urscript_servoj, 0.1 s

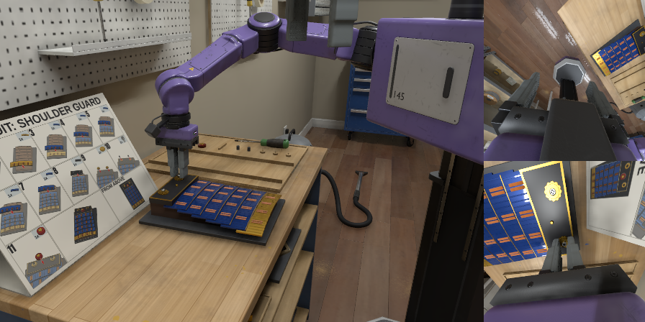R joints 103 44 56 80 81 81 -44, 580 -297 79, 0 -1 -100, 78 -62 0, 15. L joints 165 7 22 84 20 -103 53, 485 157 434, 0 0 -100, 0 -100 0, 94. Torso joints 735. Base. Camera 762 610 462, -34 -87 -36, -93 36 1
servoj([1.7983, 0.7637, 0.9859, 1.3880, 1.4178, 1.4094, -0.7717]) # right
rq_move(214) # right
servoj([2.8884, 0.1290, 0.3868, 1.4682, 0.3462, -1.7914, 0.9273]) # left
rq_move(0) # left
set_torso([0.735])
set_base([0.000, 0.000, 0.0000])

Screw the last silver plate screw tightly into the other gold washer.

rq_move(225) # right
set_base([0.000, 0.000, 0.0004])
